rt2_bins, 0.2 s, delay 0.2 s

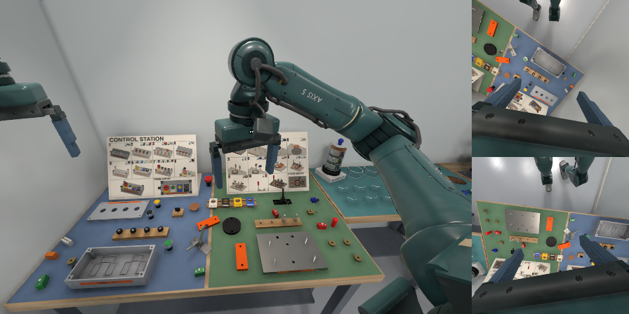R 377 -176 1241, 0 0 -100, 0 100 0, 110. L 514 194 1299, 0 0 -100, 0 100 0, 110. Base. Head -24 30. Camera 111 -36 1459, 79 -35 -50, -40 -91 0

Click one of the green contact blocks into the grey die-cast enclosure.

0 128 128 128 128 128 128 0 128 128 128 128 128 128 0 160 130 107 128 128
